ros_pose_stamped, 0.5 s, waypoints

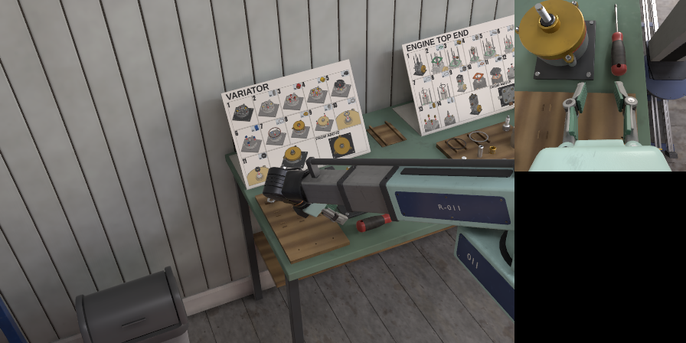R 232 -514 46, -68 -4 -73, -5 100 -1, 46. Base. Camera 714 546 1120, -20 -76 -62, -94 33 -11
pose: {position: {x: 0.2324, y: -0.5135, z: 0.0457}, orientation: {x: 0.021, y: -0.929, z: 0.012, w: 0.369}}
gripper: {position: 0.0465}
base: {forward: 0.0000, left: 0.0000, turn_left: 0.000}

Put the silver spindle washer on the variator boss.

pose: {position: {x: 0.3295, y: -0.6388, z: 0.0512}, orientation: {x: 0.022, y: -0.997, z: 0.014, w: 0.066}}
base: {forward: -0.0001, left: 0.0000, turn_left: 0.000}
